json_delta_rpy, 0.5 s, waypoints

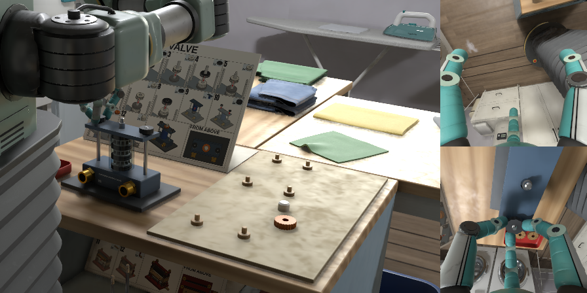R 542 -79 1016, 0 0 -100, -78 63 0, 23, tips 0 -19 146, 13 16 146, -18 4 145. L 360 276 1176, 0 0 -100, 0 -100 0, 142, tips 0 82 147, 71 -41 147, -71 -41 147. Base. Camera -762 -519 1429, 94 12 -33, 15 -99 7

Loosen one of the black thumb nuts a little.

{"right": {"position": {"x": 0.0, "y": 0.0, "z": 2.0}, "rotation": {"roll": -0.1, "pitch": -0.2, "yaw": 67.2}, "grip": 0.05, "thumb": {"thumb_x": 0.0, "thumb_y": 20.0, "thumb_z": -10.0}, "index": {"index_x": -17.1, "index_y": -27.0, "index_z": -16.9}, "middle": {"middle_x": 28.6, "middle_y": -4.2, "middle_z": -16.1}}, "left": {"position": {"x": -0.3, "y": -0.8, "z": 0.4}, "rotation": {"roll": 0.1, "pitch": -0.1, "yaw": 0.0}}, "base": {"forward": 0.0, "left": 0.5, "turn_left": 0.0}}
